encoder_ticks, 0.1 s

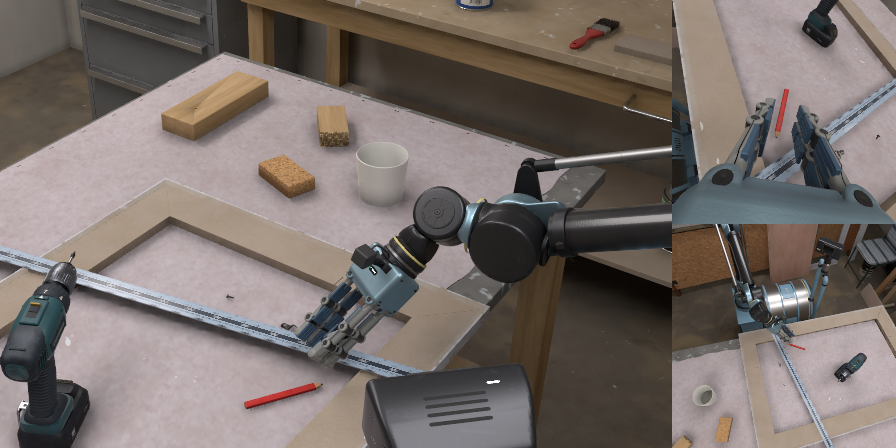R joints -96 -3 113 39 62 -64, 54 579 93, -61 41 -68, 52 85 5, 34. Camera -874 -54 1044, 69 46 -55, 56 -83 1
952,2009,3328,2491,2749,1318,34

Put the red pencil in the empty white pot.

945,2035,3359,2483,2754,1357,34
